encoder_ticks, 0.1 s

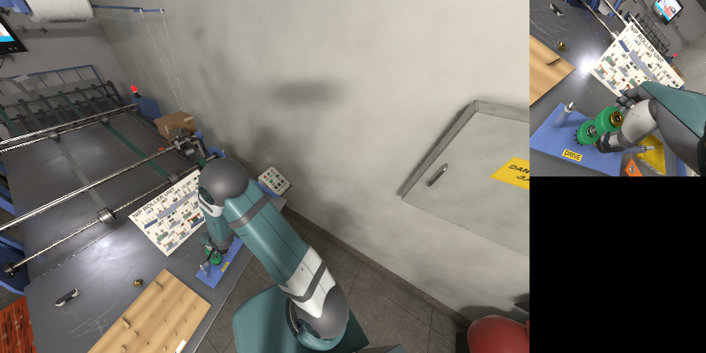R joints -33 44 128 -29 0, 442 262 186, 0 0 -100, 84 54 0, 48, tips 15 15 124, 24 78 125, 6 78 125. Torso joints 936. Base. Camera 18 146 993, 68 -24 -69, -33 -94 0
1677,2545,3504,1720,2044,48,15,15,124,24,78,125,6,78,125,936,0,0,2048

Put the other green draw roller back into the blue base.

1676,2552,3501,1717,2045,33,16,35,120,23,69,123,6,65,122,936,0,0,2048
